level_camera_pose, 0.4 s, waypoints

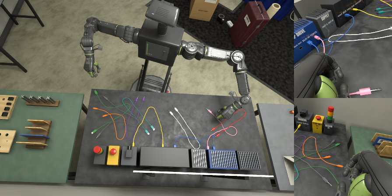R -287 1027 618, 35 93 -15, -35 -1 -94, 4, tips 17 33 106, 18 61 108, 6 44 74, -10 40 66, -21 39 59. L 600 1189 400, -31 93 19, 55 1 84, 5, tips 18 -33 107, 18 -61 108, 6 -43 74, -10 -40 66, -22 -40 59. Base. Camera 1258, 5 92 40, 100 -6 0
R428757404535593485465499406004t500500500i500500500m500500500r500500500l500500500 L650797350469593519555501584005t500500500i500500500m500500500r500500500l500500500 B500500500

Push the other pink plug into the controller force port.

R428757404535592486465499406004 L652807354475593527573500568005t500500499
